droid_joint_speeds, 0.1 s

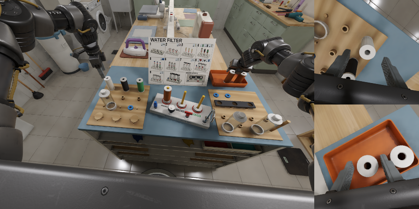R joints 89 30 -103 39 -49 -6 -64, 804 -454 981, 56 -15 -82, -26 -97 0, 55. L joints 110 25 -134 59 -68 33 -126, 654 377 1033, 0 0 -100, 94 35 0, 66. Torso joints 775. Camera 124 6 1462, 59 5 -80, 9 -100 0

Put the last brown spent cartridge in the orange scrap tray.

[0.21, 0.29, 0.10, 0.79, -0.18, -0.19, 0.06, 0.48, 0.00, 0.00, 0.00, 0.01, 0.00, -0.01, 0.01, 0.40, 0.000]
